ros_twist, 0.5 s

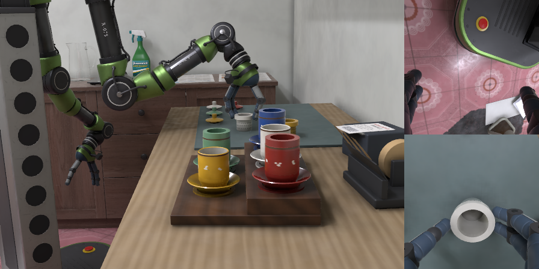R 401 -475 838, 0 1 -100, -24 97 1, 54, tips 0 -35 145, 12 35 147, -12 36 147. L 218 279 484, -28 -11 -95, -93 -23 30, 126, tips 0 75 145, 12 -74 147, -12 -74 147. Base. Camera -596 -1468 1114, 62 75 -23, 76 -65 -3

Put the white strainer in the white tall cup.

right_twist: {linear: {x: -0.003, y: -0.005, z: 0.020}, angular: {x: 0.00, y: 0.00, z: -0.02}}
right_gripper: {position: 0.035}
right_thumb: {thumb_x: 0.000, thumb_y: 0.023, thumb_z: -0.006}
right_index: {index_x: 0.000, index_y: -0.022, index_z: -0.004}
right_middle: {middle_x: 0.000, middle_y: -0.022, middle_z: -0.004}
left_twist: {linear: {x: 0.000, y: 0.000, z: 0.000}, angular: {x: 0.00, y: 0.00, z: 0.00}}
left_gripper: {position: 0.126}
left_thumb: {thumb_x: 0.000, thumb_y: 0.000, thumb_z: 0.000}
left_index: {index_x: 0.000, index_y: 0.000, index_z: 0.000}
left_middle: {middle_x: 0.000, middle_y: 0.000, middle_z: 0.000}
cmd_vel: {linear: {x: 0.000, y: 0.000}, angular: {z: 0.000}}
